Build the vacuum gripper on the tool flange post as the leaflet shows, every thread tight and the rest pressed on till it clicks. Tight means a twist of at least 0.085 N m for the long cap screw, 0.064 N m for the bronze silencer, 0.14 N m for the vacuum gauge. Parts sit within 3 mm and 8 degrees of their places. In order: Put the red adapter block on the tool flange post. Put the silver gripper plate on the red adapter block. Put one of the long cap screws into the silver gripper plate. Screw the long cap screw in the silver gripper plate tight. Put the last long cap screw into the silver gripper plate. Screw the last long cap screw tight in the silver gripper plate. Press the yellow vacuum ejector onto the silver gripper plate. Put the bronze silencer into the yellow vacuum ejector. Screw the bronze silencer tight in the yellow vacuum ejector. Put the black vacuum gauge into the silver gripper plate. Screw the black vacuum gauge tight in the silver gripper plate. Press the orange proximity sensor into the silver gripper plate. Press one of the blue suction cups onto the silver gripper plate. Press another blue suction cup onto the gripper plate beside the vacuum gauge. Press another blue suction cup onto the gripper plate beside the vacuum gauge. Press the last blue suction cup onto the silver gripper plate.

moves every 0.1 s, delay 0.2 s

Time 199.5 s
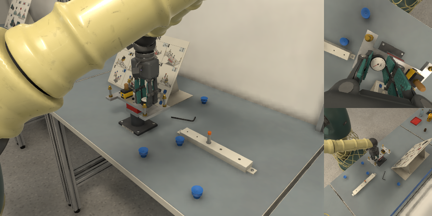C528 R486609467500600500426500567037e532490374

R500501501499552500500e484482509
R500501501500552499500
R499501500500553499500e481479510
R499501500500553499500
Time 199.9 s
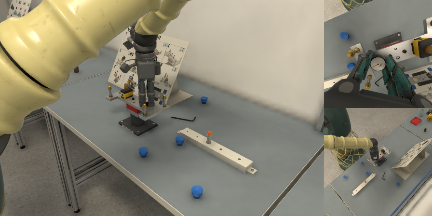C528 R486609467499600500497500600037e526483377

R499501500500554500500
R500501500500555500500e474477513
R500500500499555500500
R500500500499554500500
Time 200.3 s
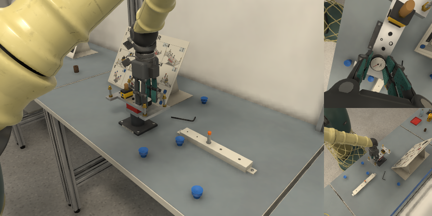C528 R486609467499600501572500570037e517473381

R499500500499554499500e465477517
R499500500499555499500
R500500500499555500500
R500500500500555500500
